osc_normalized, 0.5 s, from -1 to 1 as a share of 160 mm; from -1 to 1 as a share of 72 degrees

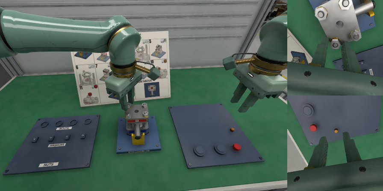R 469 -295 142, 0 0 -100, 100 8 0, 30. L 495 51 118, 0 0 -100, -85 52 0, 26. Base. Camera 184 0 431, 75 0 -67, 0 -100 0

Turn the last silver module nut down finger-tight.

[0.000, 0.000, 0.000, 0.000, 0.000, 0.000, 0.46, -0.001, 0.003, -0.002, 0.001, 0.000, 0.466, 0.52, 0.000, 0.000, 0.000]
